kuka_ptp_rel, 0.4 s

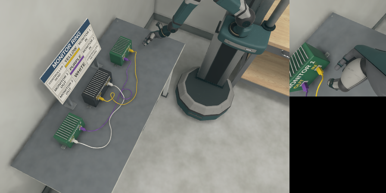R joints 69 48 113 -26 106, 304 -556 104, 78 -43 -45, -62 -52 -59, 16, tips 15 25 124, 16 68 126, 7 44 74. Torso joints 713. Base. Camera 1341 -137 1454, -43 -16 -89, -41 91 3

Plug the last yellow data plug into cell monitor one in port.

PTP_REL {A1 1.12, A2 -8.18, A3 4.31, A4 6.56, A5 -30.04}
GRIP(15.2)
